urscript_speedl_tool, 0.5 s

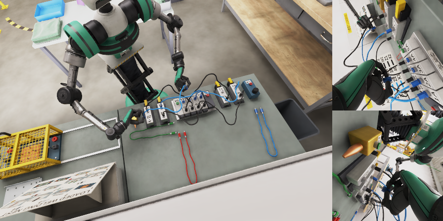R -205 852 404, 94 29 15, -16 0 99, 1, tips 19 35 106, 19 57 108, 7 45 63, -10 43 56, -22 41 51. L 59 835 569, 67 35 -65, 70 0 72, 2, tips 17 -34 106, 19 -58 108, 6 -45 63, -11 -43 56, -22 -42 51. Base. Camera 992, -8 89 45, 100 9 0

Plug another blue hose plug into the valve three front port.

speedl(in_tool([0.012, 0.003, 0.010, 0.00, 0.01, -0.01]), a=5) # right
rq_move(255) # right
set_thumb([0.000, 0.000, 0.000]) # right
set_index([0.000, 0.000, 0.000]) # right
set_middle([0.000, 0.000, 0.000]) # right
set_ring([0.000, 0.000, 0.000]) # right
set_little([0.000, 0.000, 0.000]) # right
speedl(in_tool([0.013, -0.004, 0.012, 0.00, -0.01, 0.00]), a=5) # left
rq_move(255) # left
set_thumb([0.000, 0.000, 0.000]) # left
set_index([0.000, 0.002, -0.001]) # left
set_middle([0.000, 0.000, 0.000]) # left
set_ring([0.000, 0.000, 0.000]) # left
set_little([0.000, 0.000, 0.000]) # left
set_base([0.000, 0.000, 0.000])
